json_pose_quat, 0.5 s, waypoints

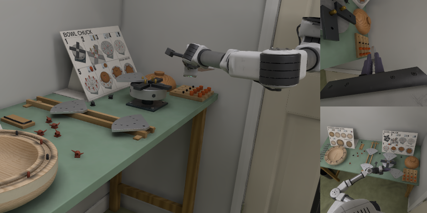R 683 -44 189, 39 -86 -33, 14 -30 94, 8. Base. Camera 202 1230 468, 40 -86 -32, -89 -44 8
{"arm": {"position": [0.683, -0.044, 0.189], "rotation": [0.564, 0.798, 0.172, 0.122], "gripper": 0.008}, "base": [0.000, 0.000, 0.000]}

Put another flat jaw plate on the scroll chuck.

{"arm": {"position": [0.755, 0.027, 0.192], "rotation": [0.556, 0.687, 0.365, 0.292], "gripper": 0.000}}
